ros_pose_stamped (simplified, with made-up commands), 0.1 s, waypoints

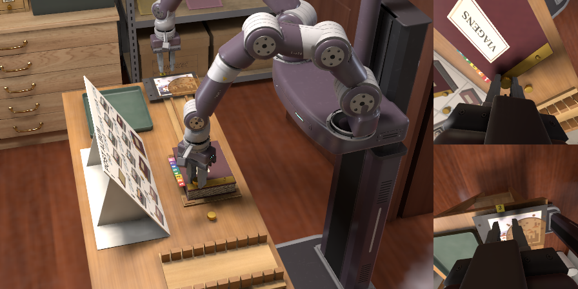R 376 -514 925, 0 1 -100, -100 5 0, 28. L 450 79 929, 0 0 -100, -60 80 1, 23. Base. Camera 842 1343 2129, -26 -73 -63, -95 32 2
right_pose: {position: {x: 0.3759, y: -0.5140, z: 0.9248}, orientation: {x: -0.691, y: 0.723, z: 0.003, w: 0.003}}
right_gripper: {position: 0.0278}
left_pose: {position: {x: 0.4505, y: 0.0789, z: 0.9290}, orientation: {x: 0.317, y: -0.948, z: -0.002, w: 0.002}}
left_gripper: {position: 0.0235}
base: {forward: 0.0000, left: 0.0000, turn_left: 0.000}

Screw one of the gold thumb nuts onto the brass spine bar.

right_pose: {position: {x: 0.3761, y: -0.5137, z: 0.9249}, orientation: {x: -0.696, y: 0.718, z: 0.003, w: 0.002}}
left_pose: {position: {x: 0.4506, y: 0.0788, z: 0.9300}, orientation: {x: -0.017, y: -1.000, z: 0.000, w: 0.002}}
left_gripper: {position: 0.0156}
base: {forward: 0.0008, left: 0.0000, turn_left: 0.001}
